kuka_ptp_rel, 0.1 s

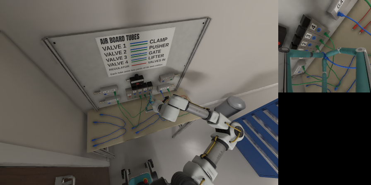R joints 114 71 -76 126 -107 78 50, 601 -224 172, 73 9 -68, -67 -8 -74, 10, tips 0 -10 167, 11 5 167, -11 5 167. Torso joints 207. Base. Head -16 53. Camera 214 -30 868, 57 -17 -80, -28 -96 0

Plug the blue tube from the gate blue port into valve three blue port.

PTP_REL {A1 -0.43, A2 -1.37, A3 -0.54, A4 -1.78, A5 -1.40, A6 -0.05, A7 0.63}
GRIP(0.0)
